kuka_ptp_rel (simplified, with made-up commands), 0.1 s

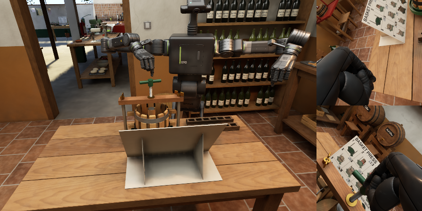R joints 105 77 -86 128 95 -47 10, 410 -191 374, 22 22 -95, 68 67 31, 0, tips 21 44 80, 18 48 125, 6 44 74, -10 40 66, -23 39 59. L joints 133 86 -114 105 110 -71 -21, 407 393 346, 0 0 -100, -77 64 0, 0, tips 21 -44 80, 18 -48 125, 6 -43 74, -10 -40 67, -22 -39 59. Torso joints 299. Base. Camera 1318 5 664, -88 -16 -45, -17 99 -2

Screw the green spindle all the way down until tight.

R: PTP_REL {A1 -0.92, A2 -0.52, A3 -0.52, A4 0.21, A5 -1.76, A6 0.98, A7 0.98}
